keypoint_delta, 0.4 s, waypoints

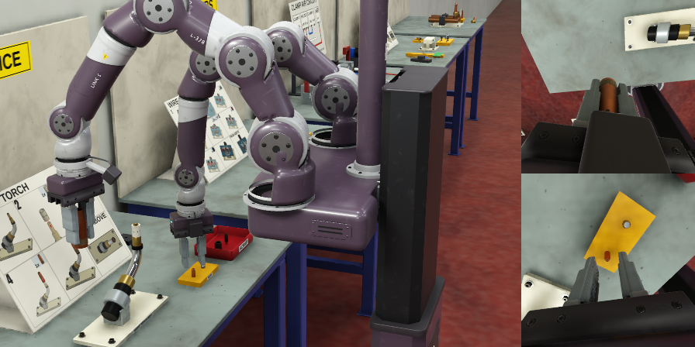R -173 812 1773, 0 100 0, 94 0 33, 30. L -348 585 1402, 0 100 0, 62 0 78, 25. Base. Camera 1668, 0 32 95, 100 1 0

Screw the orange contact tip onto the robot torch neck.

R500527500500501500500501500 L500500500485499481516499519 B500500500
